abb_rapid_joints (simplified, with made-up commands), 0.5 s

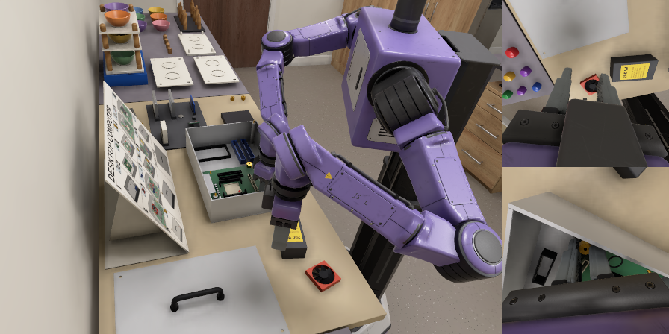R joints 77 -10 74 86 -76 -90 154, 315 155 32, 0 0 -100, 46 89 0, 16. L joints 138 130 51 140 -50 -146 71, 279 420 170, 0 0 -100, -7 -100 0, 40. Torso joints 785. Base. Camera 329 928 740, 4 -78 -62, -99 -11 8
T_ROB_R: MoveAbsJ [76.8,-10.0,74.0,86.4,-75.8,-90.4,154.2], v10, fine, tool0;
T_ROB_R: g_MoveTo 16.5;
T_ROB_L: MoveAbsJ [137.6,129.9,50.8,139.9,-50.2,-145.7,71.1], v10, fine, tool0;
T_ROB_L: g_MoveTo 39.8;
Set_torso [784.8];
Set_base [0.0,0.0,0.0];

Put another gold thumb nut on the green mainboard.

T_ROB_R: MoveAbsJ [76.8,-9.9,73.9,86.4,-75.9,-90.3,154.1], v10, fine, tool0;
T_ROB_R: g_MoveTo 31.5;
Set_base [0.2,0.0,0.0];
